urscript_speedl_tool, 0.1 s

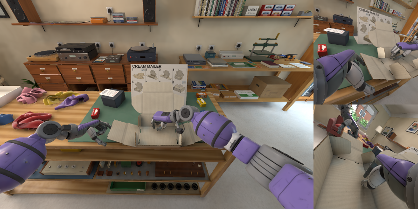R -3 502 433, -25 96 13, -85 -28 44, 1, tips 14 35 124, 16 58 125, 6 44 74, -10 40 66. L -235 475 361, 70 71 -10, -11 -3 -99, 51, tips 15 -2 124, 15 -92 126, 6 -44 74, -10 -40 66. Base. Head 0 38. Camera 1371, 0 62 79, 100 0 0

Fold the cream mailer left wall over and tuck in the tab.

speedl(in_tool([0.000, 0.000, 0.000, 0.00, 0.00, 0.00]), a=5) # right
rq_move(250) # right
set_thumb([0.000, 0.000, 0.000]) # right
set_index([0.000, 0.000, 0.000]) # right
set_middle([0.000, 0.000, 0.000]) # right
set_ring([0.000, 0.000, 0.000]) # right
speedl(in_tool([0.000, 0.000, 0.000, 0.00, 0.00, 0.00]), a=5) # left
rq_move(120) # left
set_thumb([0.000, 0.000, 0.000]) # left
set_index([0.000, 0.000, 0.000]) # left
set_middle([0.000, 0.000, 0.000]) # left
set_ring([0.000, 0.000, 0.000]) # left
set_base([0.000, 0.000, 0.00])
set_head([0.00, 0.00])
